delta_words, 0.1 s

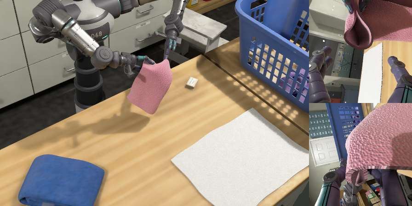R 31 855 1032, 92 31 22, -31 95 -7, 3, tips 0 -8 98, 8 7 98, -8 5 98. L 97 871 1110, -14 13 -98, -22 96 16, 71, tips 0 42 96, 8 -41 97, -8 -41 97. Camera 1076, 4 71 70, 100 -5 0

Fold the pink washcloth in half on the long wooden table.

R right 0 close 3t500524485i500482490m500481490 L right 5 near 7 tipnear 1 cw 3 tipright 8 open 1t500499500i500501500m500501500
